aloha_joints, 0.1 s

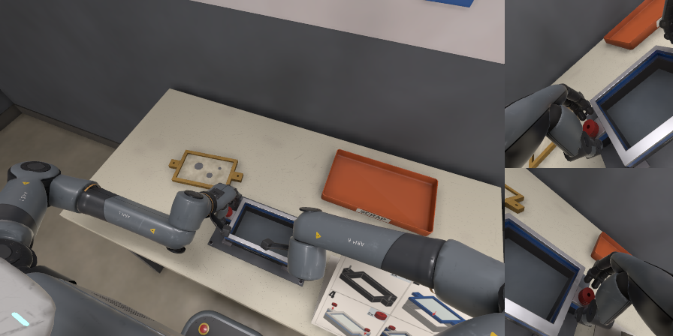R joints 95 70 -118 128 -144 55 -74, 442 -172 942, 0 0 -100, 100 -6 0, 45, tips 16 16 123, 26 77 124, 6 77 125, -13 40 66. L joints 42 55 -79 131 12 -78 89, 445 62 941, 0 0 -100, -100 7 0, 45, tips 17 -16 123, 26 -78 125, 6 -77 125, -13 -40 67. Torso joints 748. Base. Camera 156 -164 1699, 50 24 -83, 39 -92 -3
[0.725, 0.957, -1.382, 2.292, 0.206, -1.369, 1.559, 0.47, 0.017, -0.016, 0.123, 0.026, -0.078, 0.125, 0.006, -0.077, 0.125, -0.013, -0.040, 0.067, 1.661, 1.224, -2.055, 2.242, -2.514, 0.955, -1.289, 0.46, 0.016, 0.016, 0.123, 0.026, 0.077, 0.124, 0.006, 0.077, 0.125, -0.013, 0.040, 0.066, 0.748, 0.000, 0.000, 0.000]

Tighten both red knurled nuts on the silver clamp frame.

[0.726, 0.970, -1.383, 2.295, 0.209, -1.343, 1.538, 0.24, 0.017, -0.028, 0.123, 0.025, -0.066, 0.125, 0.006, -0.065, 0.125, -0.013, -0.041, 0.067, 1.654, 1.212, -2.043, 2.239, -2.502, 0.985, -1.263, 0.24, 0.016, 0.028, 0.123, 0.025, 0.066, 0.124, 0.006, 0.065, 0.125, -0.013, 0.040, 0.065, 0.748, 0.000, 0.000, 0.000]
